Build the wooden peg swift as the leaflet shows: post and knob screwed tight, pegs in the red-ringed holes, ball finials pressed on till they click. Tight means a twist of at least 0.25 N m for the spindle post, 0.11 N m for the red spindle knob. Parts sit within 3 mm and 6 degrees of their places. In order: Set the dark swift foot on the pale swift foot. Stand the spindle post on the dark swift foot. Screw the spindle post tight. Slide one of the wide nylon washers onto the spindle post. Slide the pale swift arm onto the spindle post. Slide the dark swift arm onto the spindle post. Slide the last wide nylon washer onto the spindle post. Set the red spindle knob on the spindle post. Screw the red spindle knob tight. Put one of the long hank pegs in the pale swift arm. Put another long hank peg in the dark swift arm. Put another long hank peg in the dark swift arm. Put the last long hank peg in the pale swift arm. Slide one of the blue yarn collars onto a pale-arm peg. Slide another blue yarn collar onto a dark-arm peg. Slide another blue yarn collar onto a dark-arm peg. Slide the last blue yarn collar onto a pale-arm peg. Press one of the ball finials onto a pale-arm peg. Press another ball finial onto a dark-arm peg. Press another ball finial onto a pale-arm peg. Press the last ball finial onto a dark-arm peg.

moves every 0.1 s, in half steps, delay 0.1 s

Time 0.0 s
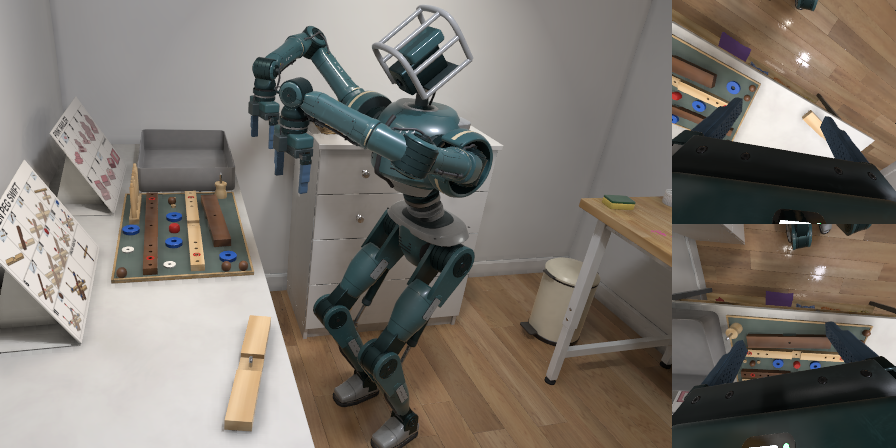C526 R459635652499600499555499417110e488569720 L487629557501600501555500416110e555596532

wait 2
R500502500e498494500 L500502500e500498498
Re496488500 Le500494496
Re494484499 Le503488494
Re492480499 Le503486494
Re492476499 Le503484492
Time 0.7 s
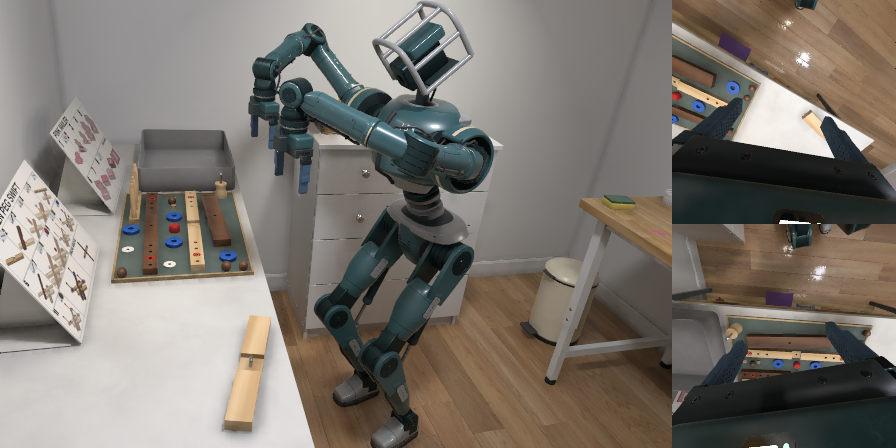C526 R459636652499600499555499417110e487566720 L487629557501600501555500417110e556594531

Re490472497 Le503482492
Re488470497 Le503480492
Re489470495 Le503480492
Re489470495 Le503480494
Re489470495 Le503480494
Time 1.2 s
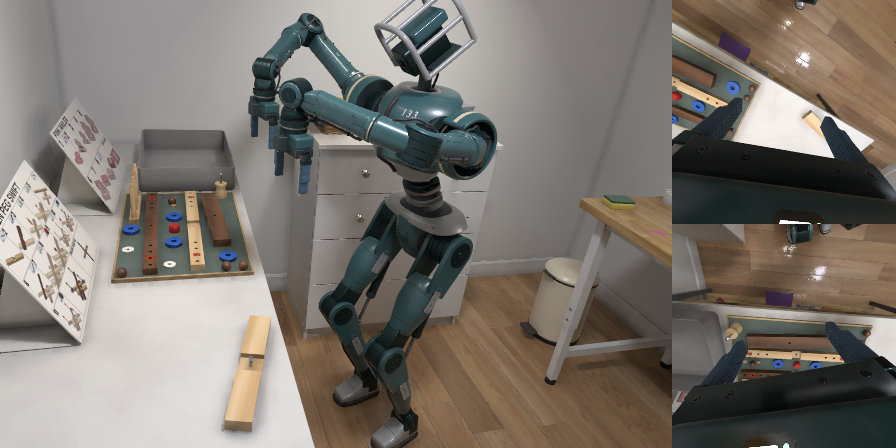C526 R459636652499600499555499417110e485559719 L487629557501600501555500416110e556589529

Re489468493 Le503480494
Re489470493 Le503480494
Re491476493 L500500500e500482496
Re493480495 Le500486498
R500498500e494484497 Le500490498
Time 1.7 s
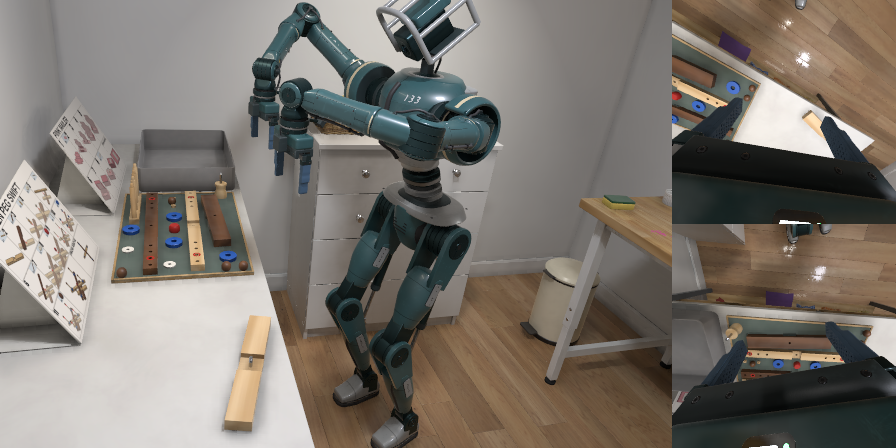C526 R459636652499600499555499417110e481551717 L487629557501600501555500417110e557583528

Re496488498 L500498500
hold
hold
R500498500
hold
R495496506500502502500
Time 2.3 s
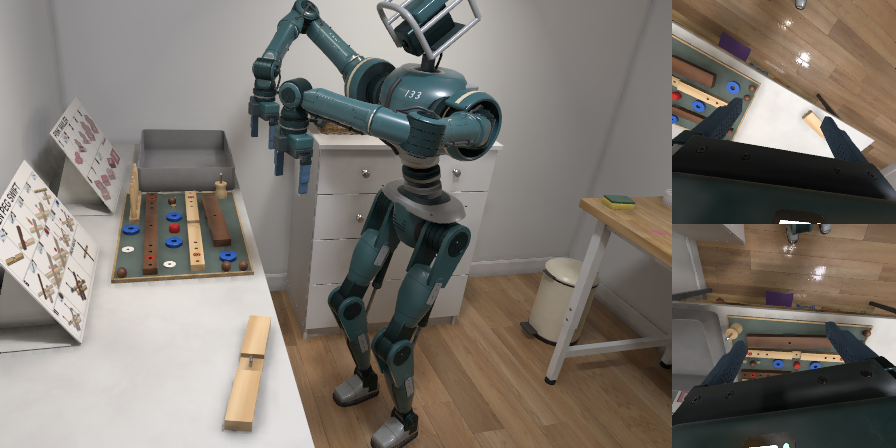C526 R459636652499600499555499417110e481549716 L487629557502600501555500416110e557582528

R488494513502506502500
R484492520504510504500
R477486526503514506500e515488512
R472482535503516508500e520484514
R469480545503520510500e524484519
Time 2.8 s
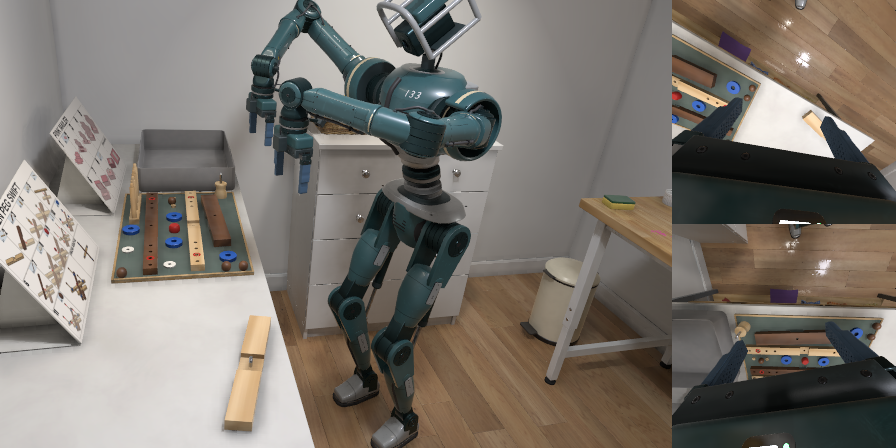C526 R455633657495600501548503412110e484547720 L487629557501600501555500416110e557582528

R466476552505524511500e527486525
R463472560505528511500e531488528
R462470568505530513500e537488530
R465468576504534515500e541488533
R468468585504536515500e542490535
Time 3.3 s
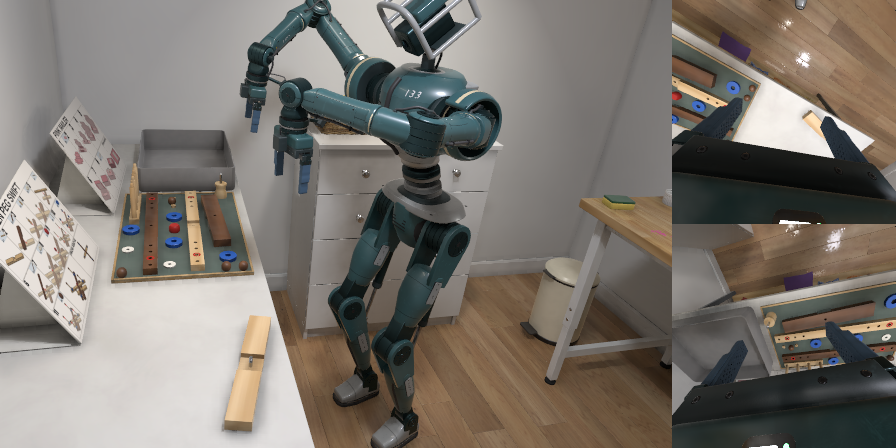C526 R445626673485599507524510403110e493544728 L487629557502600501555500416110e557582528

R471468591503540512500e546494538
R475470596501542512500
R482472601499544512500
R490476604499544510500e549510544
R498484604497546508500e547516544
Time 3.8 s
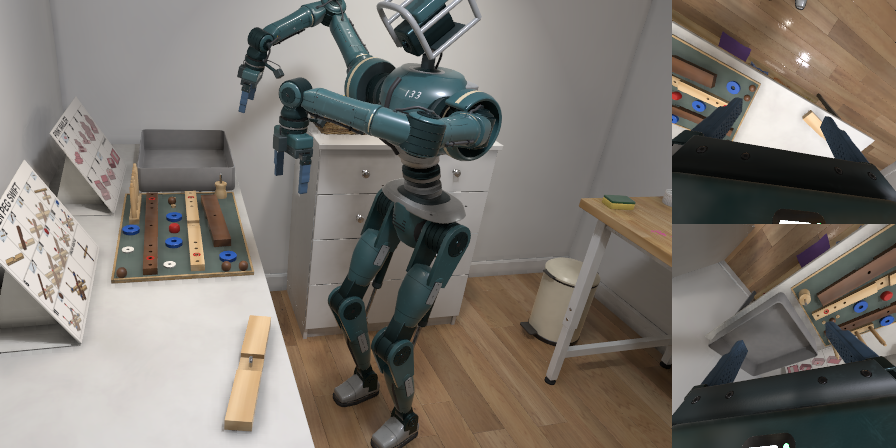C526 R440618696478597513488511401110e504544737 L487629557501600501555500416110e557582528

R504492603495546507500e550520542
R511498600495546506500e548526542
R517506595494546503500e546532540
R522516587492544503500e542536537
R525524579490542501500e540540537
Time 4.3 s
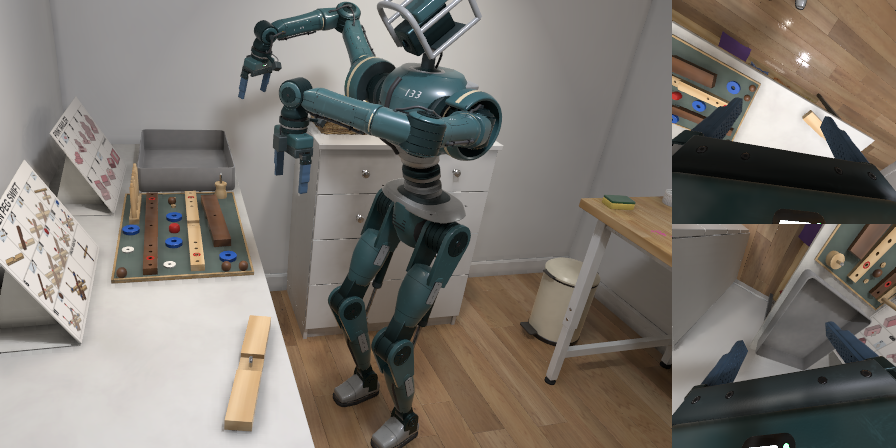C526 R442617726480596517444503417110e520553751 L487629557501600501555500416110e557582528

R526530571490538499500e534544534
R529536562490536497500e531546530
R528540552490534497500e527548525
R527544543491532495500e522548523
R526546535489528493500e518548520
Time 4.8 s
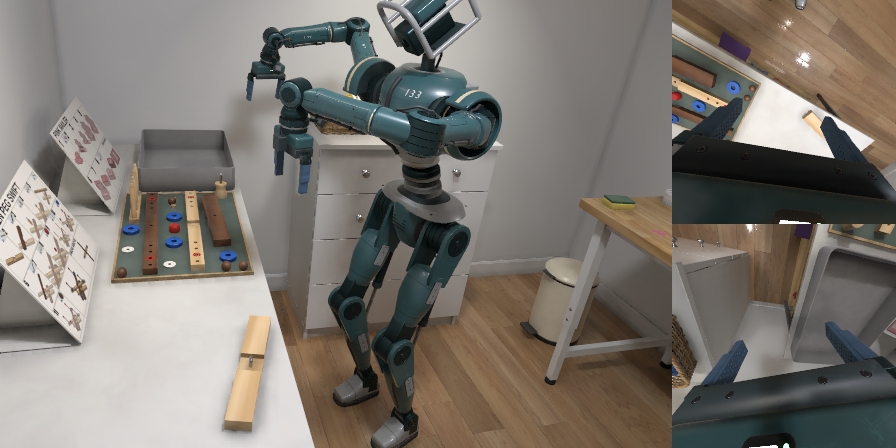C526 R449625742486598513421497439110e527563758 L487629557501600501555500416110e557582528

R525544525489524493500e514542516
R524542519491522495500e515542514
R521540512493520495500e511540511
R517538508493516493500e505536509
R513534506495514493500e503530506
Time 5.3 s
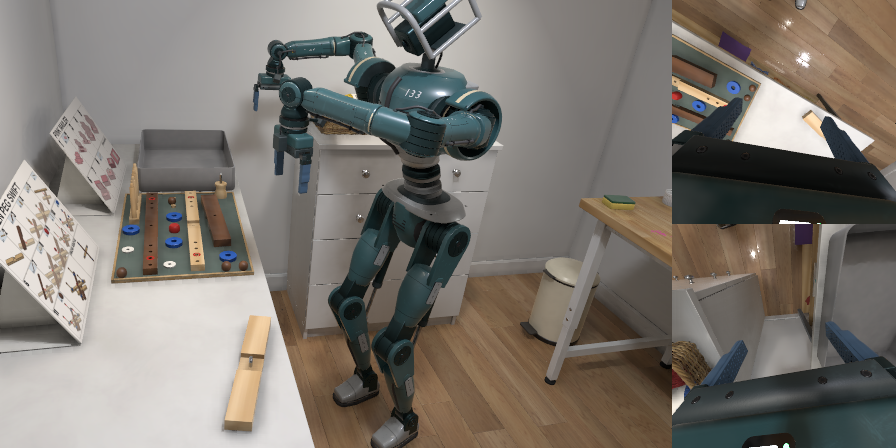C526 R456638749493600506409496460110e532575762 L487629557501600501555500416110e557582528

R510530503494512495500e503530506
R510524501496508496500e504524504
R508518501496506498500e502516502
R504512498498504498500e504512502
R502504500
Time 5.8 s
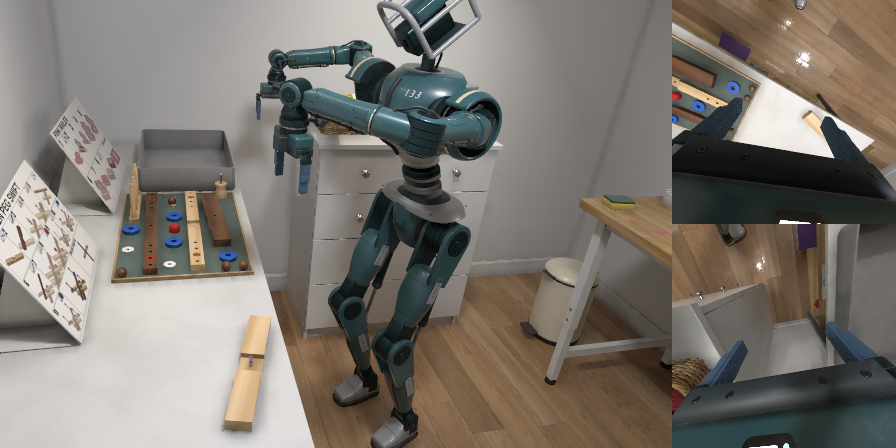C526 R459645750498600502405499469110e532582763 L487629557502600501555500416110e557582528

hold
R500500500500502500500
hold
hold
R500500500
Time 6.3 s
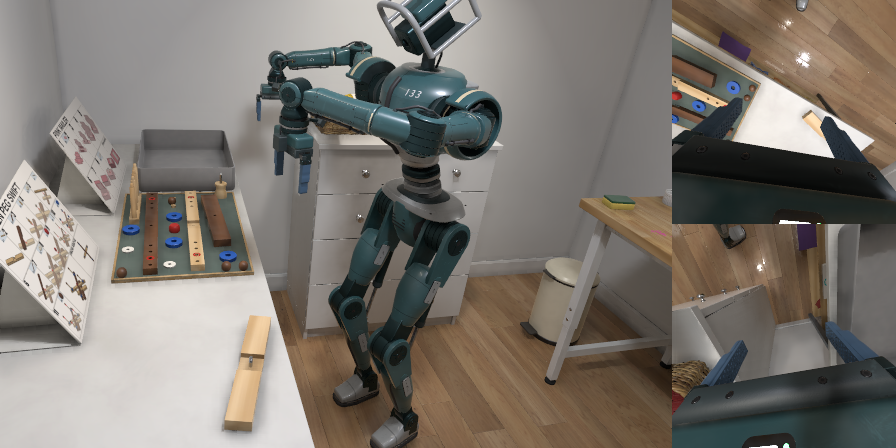C526 R459646750499600502404499471110e532583764 L487629557501600501555500416110e557582528

B504503500
B510508501
B518513502
B525517502
B531522502
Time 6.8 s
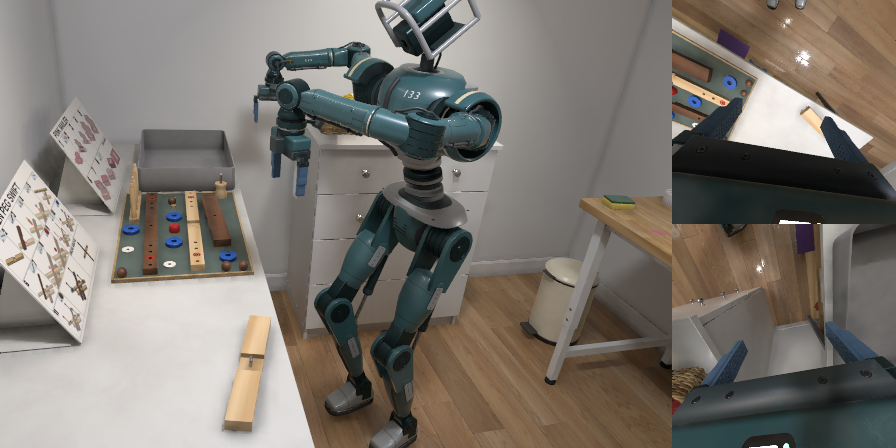C526 R456646741499600501405499470110e529583755 L484629549501600501555500417110e554582520

B536526502
B540529503
B544532504
B547535504
B549536504
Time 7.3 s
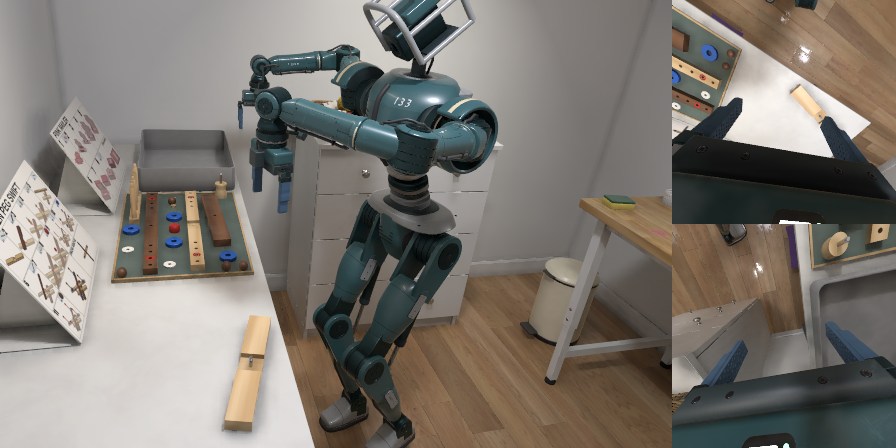C526 R446646717499600501405499469110e520583735 L476629525501600501556500417110e548582499

B550537504
B551537504
B550536504
B548535504
B546533503
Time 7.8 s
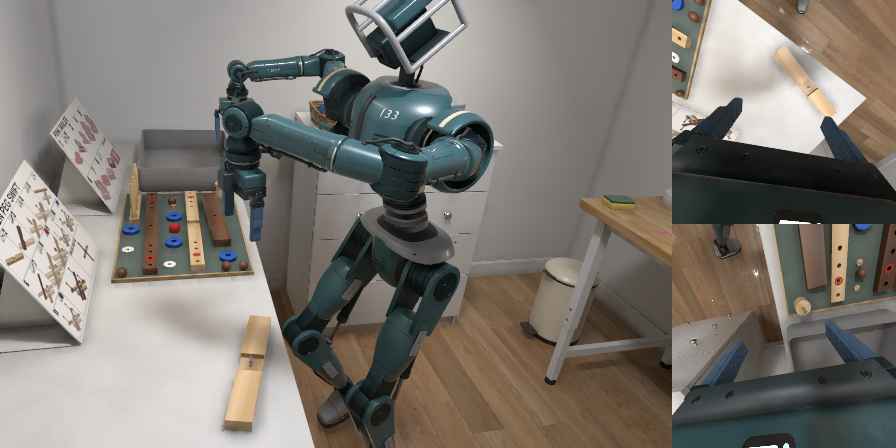C526 R432646679499600502405499468110e505583696 L465629488501600501558500418110e536582461

B542530503
B537527503
B532524503
B527520502
B521515501
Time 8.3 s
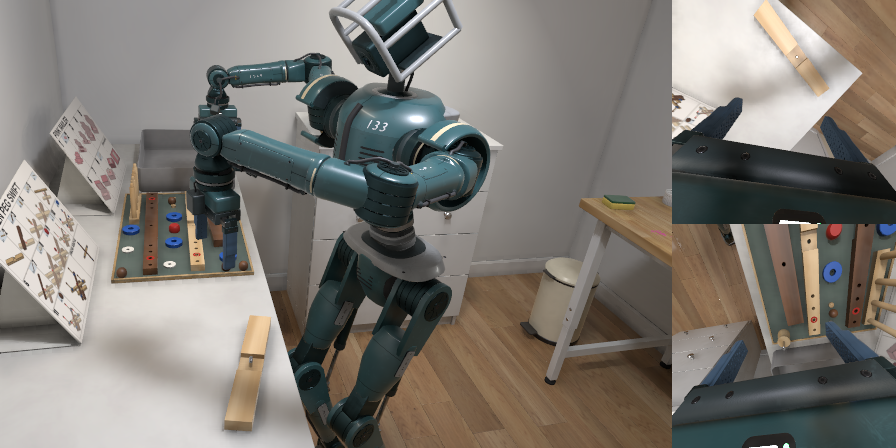C526 R423646655499600502406499467110e496583672 L458629464501600501558500419110e530582438

B514510501
B507505501
hold
hold
hold
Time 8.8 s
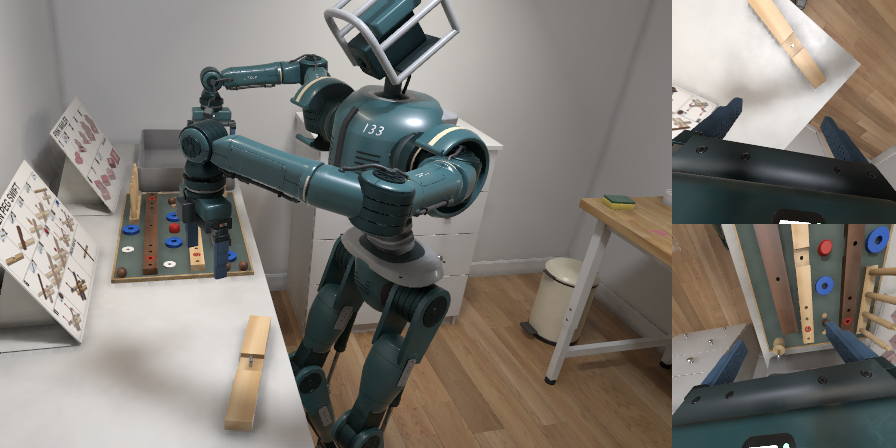C526 R421646650499600502406499466110e494583668 L457629459501600501559500419110e529582433

hold
R500502498500500500460 L502500496500498500500
R503520494500500500460 L520500486505488494500
R503540490500500500460 L542500471509476489500
R504562486500500500460 L559500457516462486500
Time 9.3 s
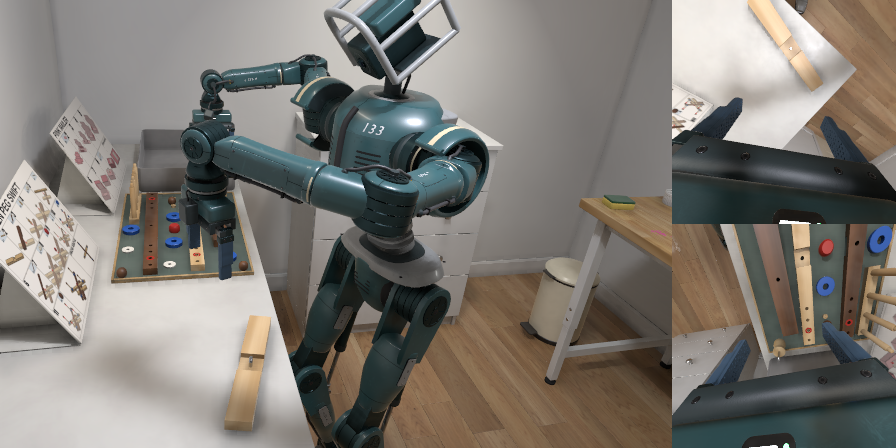C526 R422650650499600501406499466092e493583668 L461629456505600504566500425110e532582431

R504578482 L572500448520454482500
R506586483e478512497 L579500445522450482500
R508584483e478514497 L581500447524450485500
R506578485e476514497 L586500452526450487500
R506570487 L587500458527450489500
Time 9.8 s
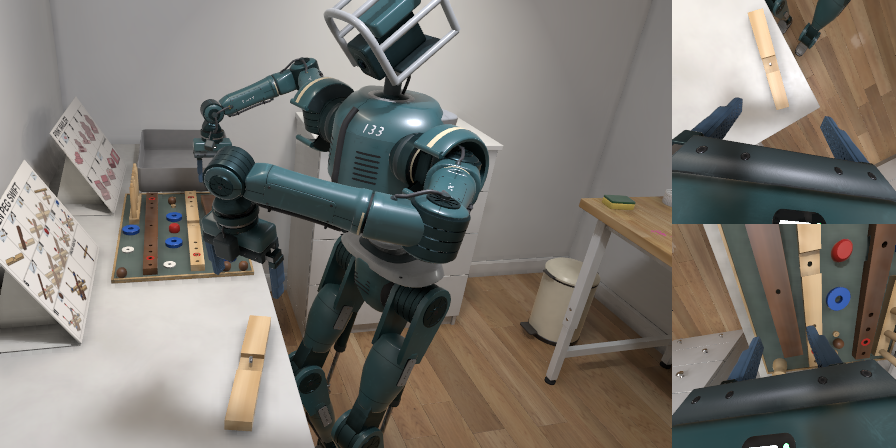C526 R423671645499600501406500466061e489585667 L481629443512596527591501458110e547586424

R503554490 L589498464527450491500
R505538494 L588496468529450493500
R502520498 L590496474529450497500
L589496478528450499500
L592498484530448503500
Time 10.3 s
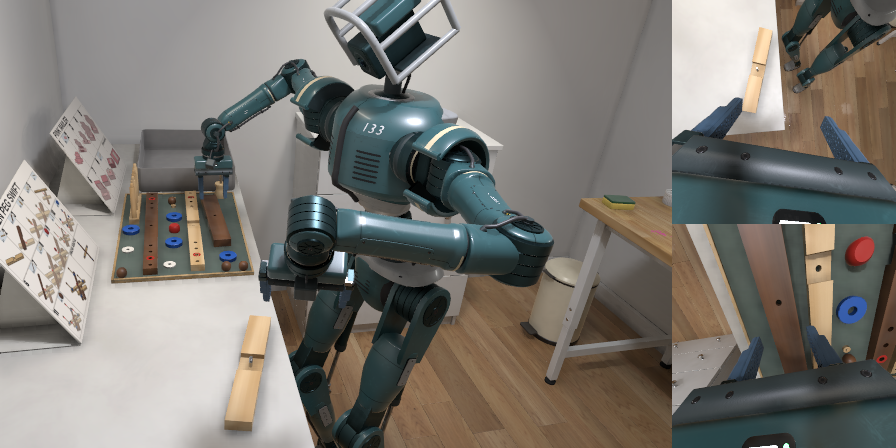C526 R424682643499600501406499466061e483587666 L505628433497584554600501505110e577590421

L594500491530450505500
L595500497527450507500
L592498503527450511500
L590498506525450513500e623494587
L588498506524450515500e613496600
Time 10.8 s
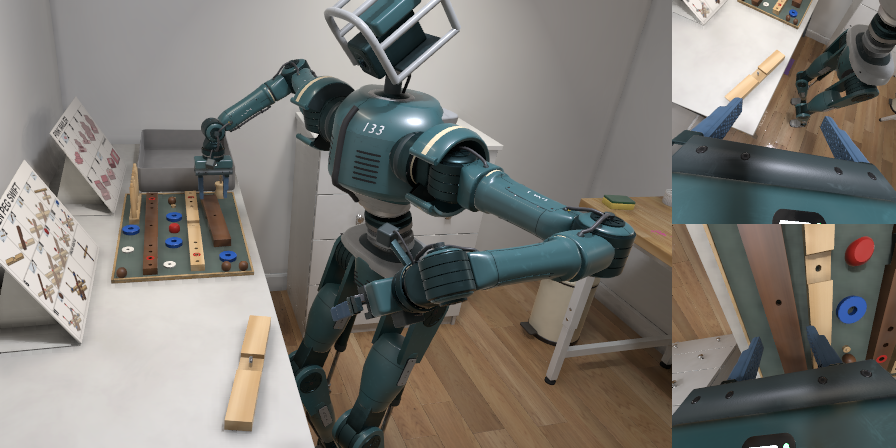C526 R424682643499600501406499466061e483587666 L534628432457564564583500556110e620591439

L585498510522450519500e602498612
L587498512520450520500e592498625
L587498512518452522500
L583498510516454522500
L566500508510464517500
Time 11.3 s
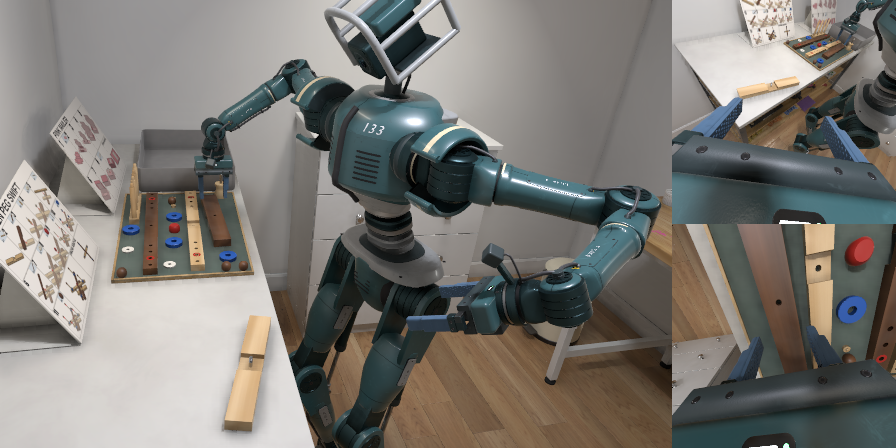C526 R424682643499600501406499466061e483587666 L555628434423544547553500585110e640591466

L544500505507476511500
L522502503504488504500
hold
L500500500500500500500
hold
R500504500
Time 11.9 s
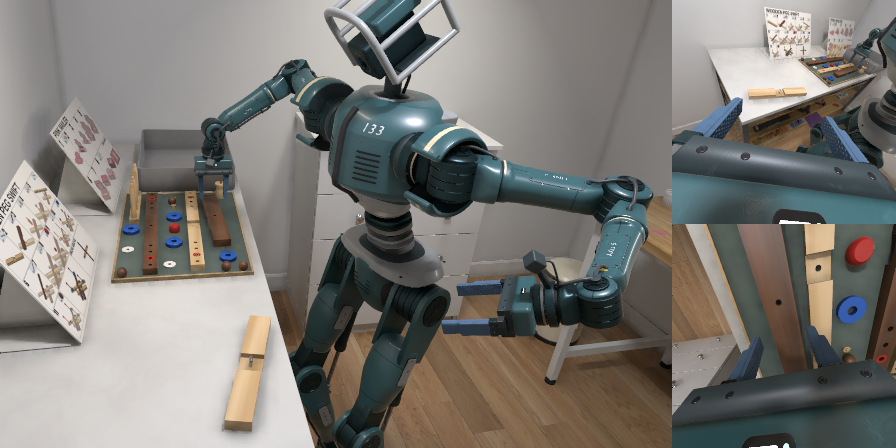C526 R424682643499600501406499466061e483587666 L563628435414536536538500593110e646592482

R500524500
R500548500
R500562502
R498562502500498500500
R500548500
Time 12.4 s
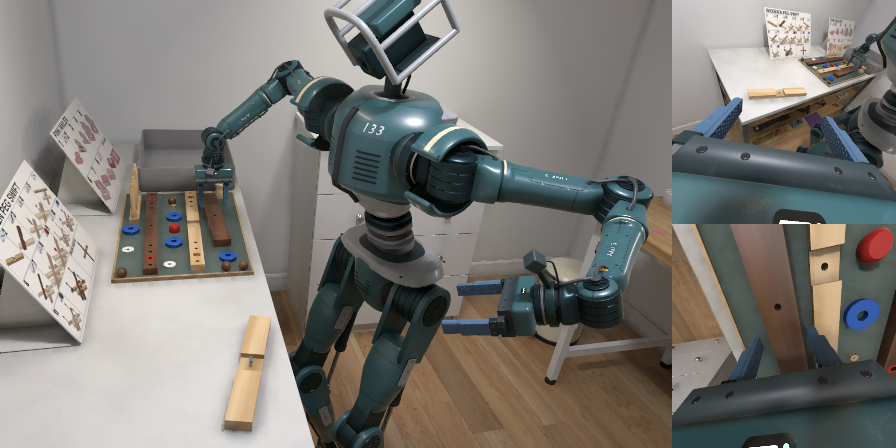C526 R424692644499600501406500466061e475589664 L563628435414536536538500592110e645592482

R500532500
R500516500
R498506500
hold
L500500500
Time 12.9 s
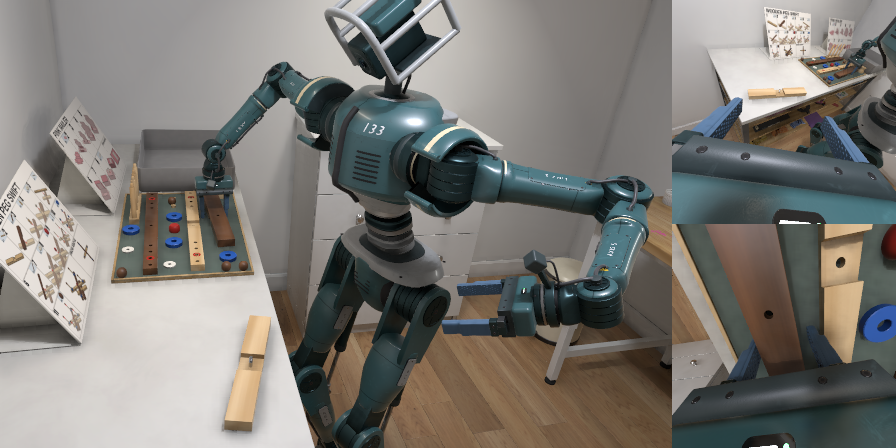C526 R424698644499600502406500466062e472590663 L563628435414536536538500592110e645592482

R496496498500500500504
R496478498e519500508
R498458496
R504438496
R508428497
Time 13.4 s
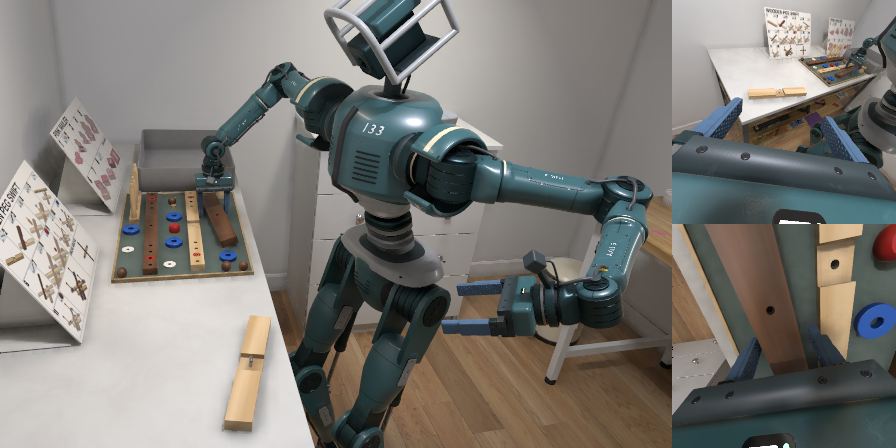C526 R424694644500600502406500466066e476589664 L563628435414536536538500592110e645592482

R508438499
R508456499
R508482501
R504504500
R502510500
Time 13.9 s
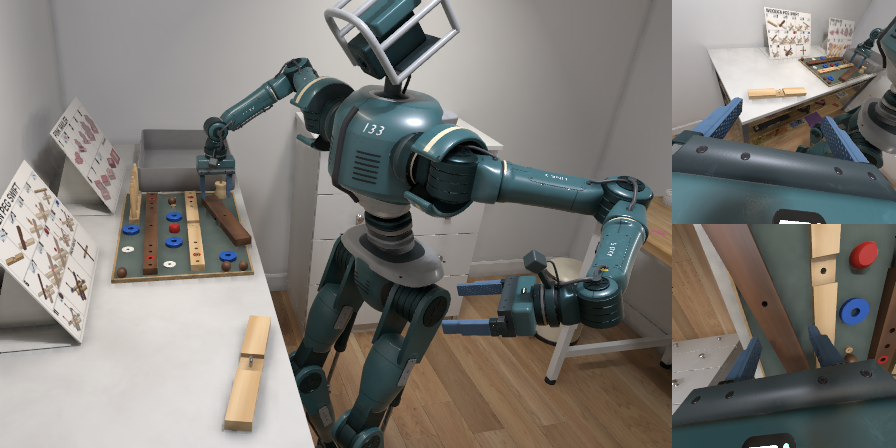C526 R426681643499600501406500466066e484586666 L563628435414536536538500592110e645592482

hold
hold
hold
R502496500500494500500
R506492503500486502500e516502504
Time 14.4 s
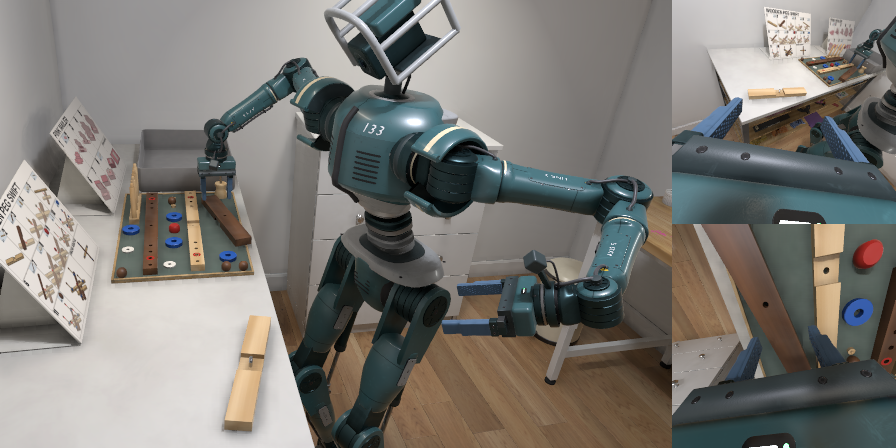C526 R427682643499600502406500465066e484586666 L563628435414536536538500592110e645592482

R510490503500482502500
R510490501498482500500
R510492501500484498500
R510498503500488500500
R508508501500492500500
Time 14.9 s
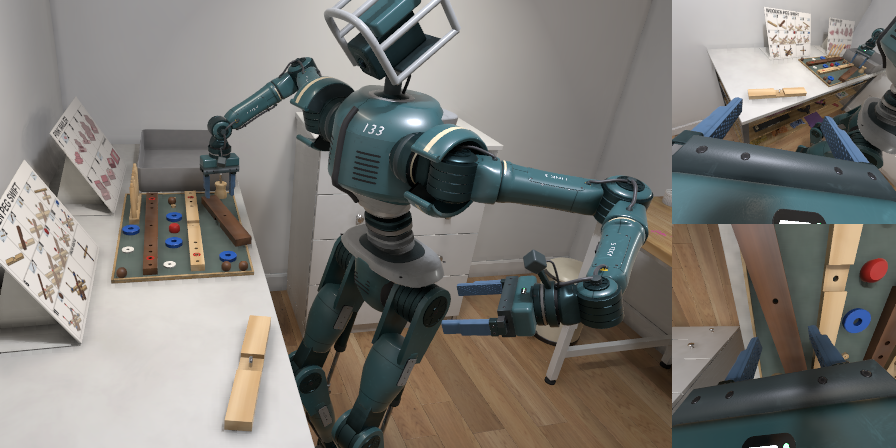C526 R429680644499600501413500451066e487585667 L563628435414536536538500592110e645592482

R506516501
R502514500
hold
hold
hold
hold
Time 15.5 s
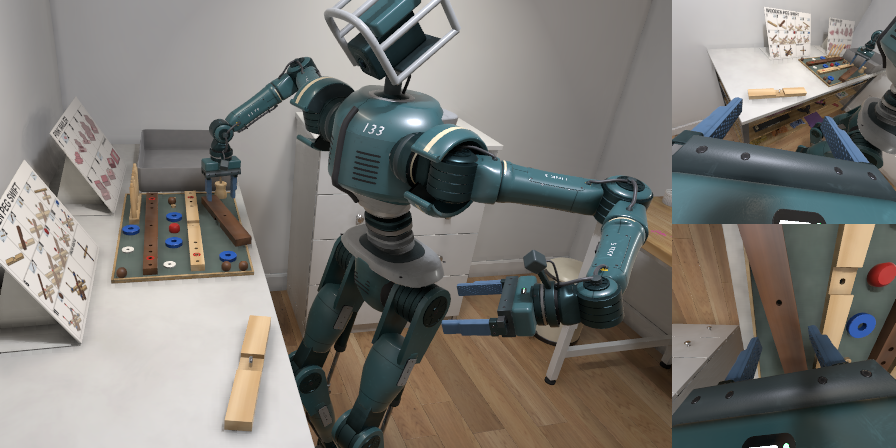C526 R430682644499600501414499449066e487585667 L563628435414536536538500592110e645592482

R498524500
R498550500
R498560498e465518492
R498558500e467520492
R498546500
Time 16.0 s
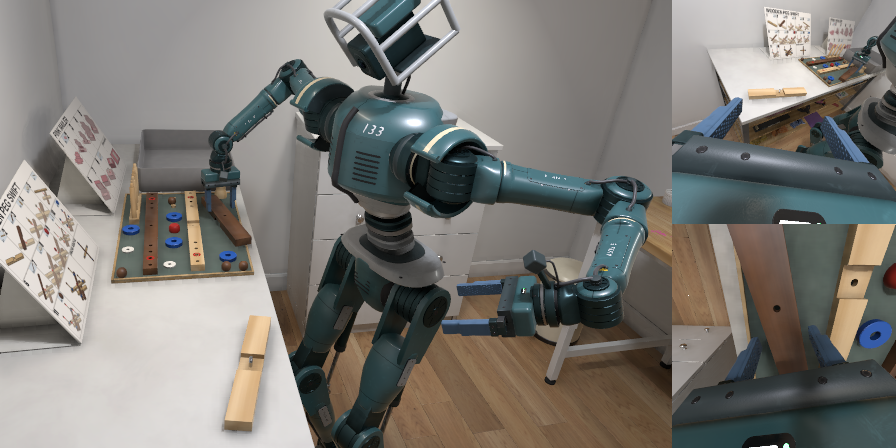C526 R430692644499600501414500449066e482587666 L563628435414536536538500592110e645592482

R498532500
R500518500
hold
hold
hold
R502500500500500500460
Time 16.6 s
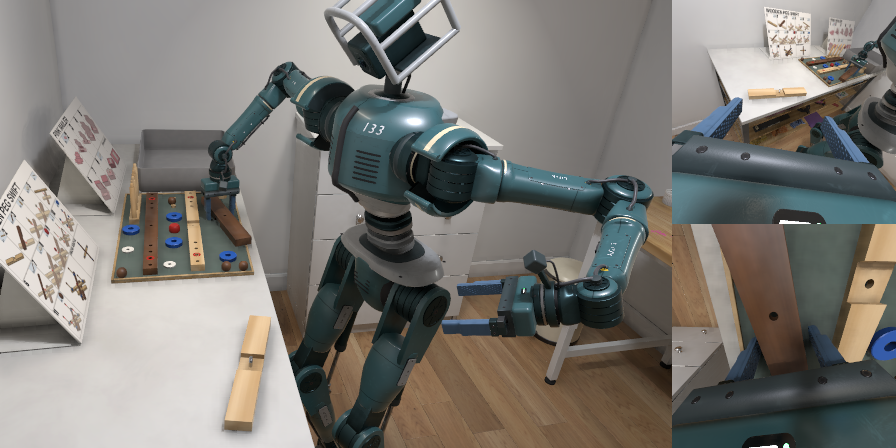C526 R429698644499600501414499449066e476589664 L563628435414536536538500592110e645592482

R502500500500500500460
R500500500500500500460
R500500500500500500460
R498500500500500500490
R498500500500500502490
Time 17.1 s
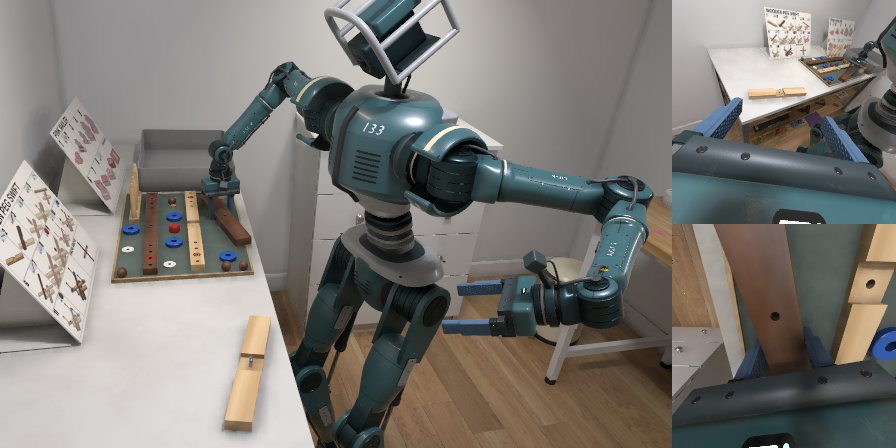C526 R429698644499600501414500449050e476589664 L563628435414536536538500592110e645592482

R498488498500500502490
R498468496500500500500
R500456480500496500500
R502456452500492500500
R503462426498488500500e494502497
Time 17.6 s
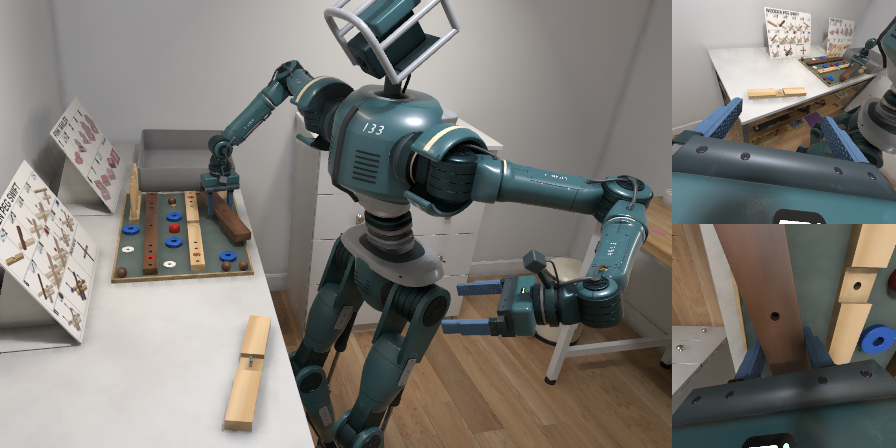C526 R429693642498600501415499448050e480588665 L563628435414536536538500592110e645592482

R503470408498484498500e481510494
R504476398500480500500e465512488
R506480394500480500500e452514480
R506484392498482498500e444516477
R506488392498480498500
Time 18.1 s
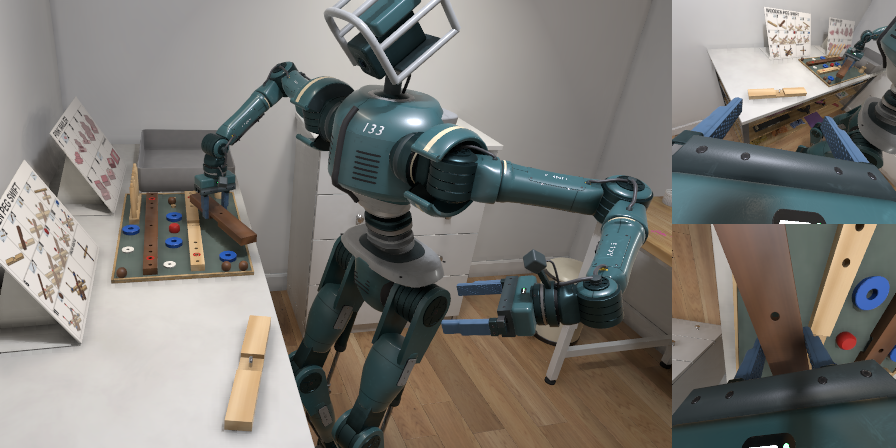C526 R430685614498600501425499434050e470591661 L563628435414536536538500592110e645592482

R507492390498480500500
R508496392498482500500
R514498393498482500500
R520498394500480500500
R528500395500480498500
